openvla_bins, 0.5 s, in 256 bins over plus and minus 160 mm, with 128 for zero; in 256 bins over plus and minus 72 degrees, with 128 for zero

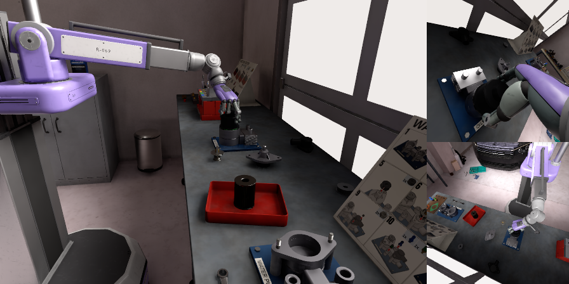R 66 -100 1093, -2 93 37, 62 30 -73, 83, tips 15 -2 122, 24 97 121, 7 97 123, -9 30 75, -18 31 67. Camera 431, 0 -93 -37

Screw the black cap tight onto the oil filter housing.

127 128 129 129 34 91 229 128 128 128 128 128 128 128 128 128 128 128 129 128 128 129
